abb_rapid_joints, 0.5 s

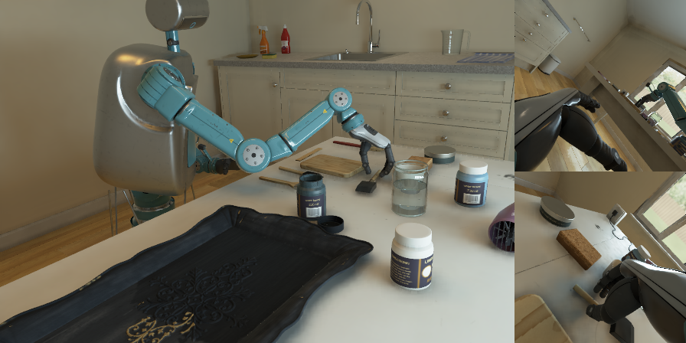R joints 61 12 -16 80 -4 -93 41, 692 -285 786, 1 0 -100, 83 -55 1, 25, tips 15 27 125, 21 66 126, 4 67 125. L joints -21 34 -29 110 11 29 86, 313 91 692, 26 -96 1, -96 -26 -2, 96, tips 15 12 123, 21 -106 124, 4 -106 125. Torso joints 157. Camera 311 -1422 1220, 4 94 -34, 100 -7 -7
T_ROB_R: MoveAbsJ [61.0,12.4,-16.4,79.9,-3.8,-93.2,41.1], vmax, fine, tool0;
T_ROB_R: g_MoveTo 25.2;
T_ROB_R: Set_thumb [15.4,26.6,124.6];
T_ROB_R: Set_index [21.1,66.5,125.5];
T_ROB_R: Set_middle [4.1,67.1,125.0];
T_ROB_L: MoveAbsJ [-21.3,33.8,-28.7,109.8,10.7,29.5,85.6], vmax, fine, tool0;
T_ROB_L: g_MoveTo 96.0;
T_ROB_L: Set_thumb [15.2,11.9,123.1];
T_ROB_L: Set_index [21.2,-105.6,124.3];
T_ROB_L: Set_middle [4.1,-106.1,125.3];
Set_torso [156.8];

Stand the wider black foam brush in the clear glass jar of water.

T_ROB_R: MoveAbsJ [59.7,12.3,-16.5,79.0,-4.1,-91.3,41.7], vmax, fine, tool0;
T_ROB_R: g_MoveTo 25.0;
T_ROB_R: Set_thumb [15.6,26.4,124.7];
T_ROB_R: Set_index [21.1,66.2,125.7];
T_ROB_R: Set_middle [4.1,67.2,125.0];
